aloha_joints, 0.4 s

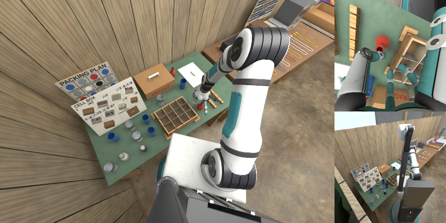R joints -10 43 113 2 24 -95, 524 84 134, 0 1 -100, -23 97 1, 42, tips 0 -29 146, 112 -37 129, 17 23 147, -17 23 147, -113 -36 130. Torso joints 861. Base. Camera 2 202 965, 41 10 -90, 24 -97 0
[-0.169, 0.751, 1.973, 0.037, 0.416, -1.665, 0.26, 0.000, -0.029, 0.146, 0.112, -0.037, 0.129, 0.017, 0.023, 0.147, -0.017, 0.023, 0.147, -0.113, -0.036, 0.130, 0.861, 0.000, 0.000, 0.000]

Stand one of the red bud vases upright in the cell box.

[-0.105, 0.799, 1.917, 0.002, 0.425, -1.519, 0.26, 0.000, -0.029, 0.146, 0.113, -0.036, 0.129, 0.017, 0.024, 0.147, -0.017, 0.023, 0.147, -0.113, -0.036, 0.129, 0.861, 0.000, 0.000, 0.000]
